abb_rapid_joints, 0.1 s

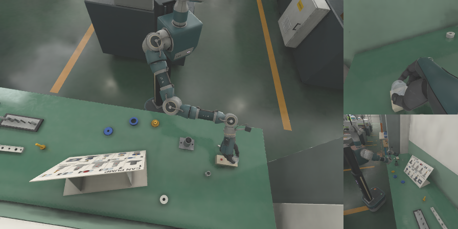R joints 54 9 -53 67 -7 -79 132, 765 -48 883, 68 23 -69, 31 -95 -1, 16, tips 15 23 124, 15 65 125, 6 43 72, -10 40 65, -22 39 58. Torso joints 660. Base. Camera 711 -511 1753, -36 31 -88, 53 84 8
MoveAbsJ [54.5,8.8,-53.4,66.9,-7.5,-79.2,131.8], vmax, fine, tool0;
g_MoveTo 16.3;
Set_thumb [14.9,23.0,124.1];
Set_index [15.3,65.4,124.7];
Set_middle [6.0,43.4,72.4];
Set_ring [-10.1,40.1,64.6];
Set_little [-21.6,39.4,58.1];
Set_torso [659.8];
Set_base [0.0,0.0,0.0];

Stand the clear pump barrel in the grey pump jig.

MoveAbsJ [55.6,9.2,-52.7,69.1,-6.7,-81.6,130.4], vmax, fine, tool0;
g_MoveTo 1.3;
Set_thumb [15.0,32.0,122.2];
Set_index [16.2,58.1,123.1];
Set_middle [6.0,43.3,69.6];
Set_ring [-10.1,40.1,61.7];
Set_little [-21.0,39.3,56.6];
